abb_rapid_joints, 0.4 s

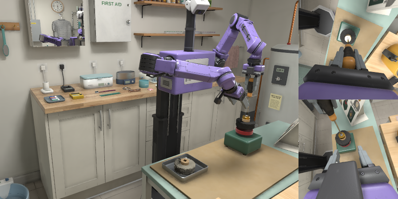R joints 109 51 69 108 -32 -55 -36, 486 -56 307, 1 71 -71, 100 -2 0, 60. L joints 158 5 33 102 2 -74 -22, 454 74 365, 1 1 -100, 99 16 1, 30. Torso joints 808. Base. Camera 1137 -1088 657, -77 56 -29, 58 81 2
T_ROB_R: MoveAbsJ [109.4,51.0,69.3,108.2,-32.2,-54.9,-35.7], vmax, fine, tool0;
T_ROB_R: g_MoveTo 59.6;
T_ROB_L: MoveAbsJ [157.7,5.3,33.0,102.2,1.6,-73.6,-21.7], vmax, fine, tool0;
T_ROB_L: g_MoveTo 29.9;
Set_torso [807.9];
Set_base [0.0,0.0,0.0];

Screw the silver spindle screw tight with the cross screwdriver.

T_ROB_R: MoveAbsJ [109.4,51.1,69.3,108.3,-32.2,-54.9,-35.7], vmax, fine, tool0;
T_ROB_L: MoveAbsJ [157.9,5.1,33.0,102.4,1.8,-73.4,-21.2], vmax, fine, tool0;
T_ROB_L: g_MoveTo 21.2;
